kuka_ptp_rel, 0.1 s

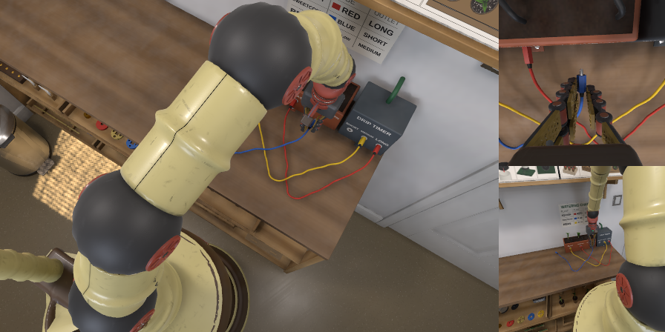R joints 9 28 32 84 1 35 -10, 635 -96 88, 3 0 -100, 0 -100 0, 12. Torso joints 330. Base. Camera 140 -157 986, 31 15 -94, 53 -85 4

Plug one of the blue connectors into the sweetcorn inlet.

PTP_REL {A1 0.37, A2 1.69, A3 -0.40, A4 -1.64, A5 0.02, A6 0.35, A7 -0.38}
GRIP(0.1)
